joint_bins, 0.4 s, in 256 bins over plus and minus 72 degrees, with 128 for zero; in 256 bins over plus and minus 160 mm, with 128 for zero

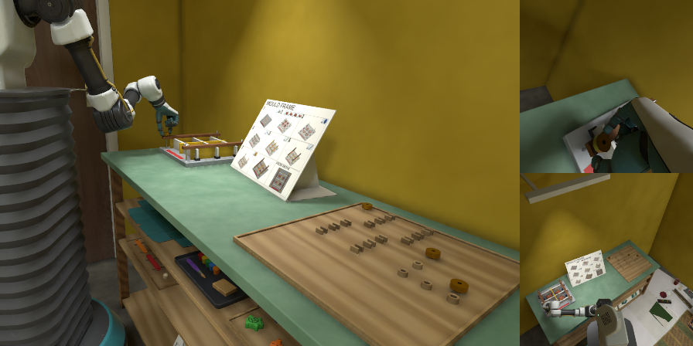R joints 14 15 96 -3 -77 31, 508 -364 876, -1 -1 -100, 86 -51 0, 21, tips 15 22 124, 15 72 126, 6 43 74, -10 41 65, -22 40 59. Torso joints 395. Base. Camera -1021 -608 1126, 96 -11 -27, -10 -99 5

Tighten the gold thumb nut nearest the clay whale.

130 152 124 200 135 50 56 128 128 128 128 128 128 128 128 128 128 128 128 129 127 129 128 128 128 128
